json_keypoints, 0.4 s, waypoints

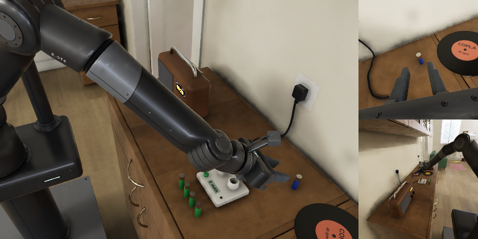R 505 650 95, 13 83 -54, 99 -15 0, 36. Camera 799 241 620, -69 33 -64, 42 91 1
{"arm": {"points": [489.5, 550.4, 160.1, 477.2, 654.1, 94.7, 532.4, 645.7, 94.8]}}

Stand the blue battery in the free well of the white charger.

{"arm": {"points": [500.2, 620.0, 108.1, 488.0, 723.8, 42.8, 543.2, 715.3, 43.0]}}
